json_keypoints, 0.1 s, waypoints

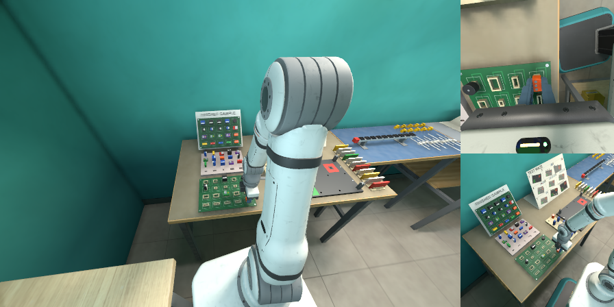R 358 -70 836, 0 0 -100, -98 18 0, 15. Camera 4 126 1469, 71 -21 -67, -29 -96 0
{"arm": {"points": [358.4, -69.1, 956.0, 375.6, -72.7, 836.1, 341.4, -66.4, 836.0]}}

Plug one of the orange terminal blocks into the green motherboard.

{"arm": {"points": [357.7, -68.9, 957.8, 378.0, -72.6, 837.8, 337.5, -65.9, 837.8]}}
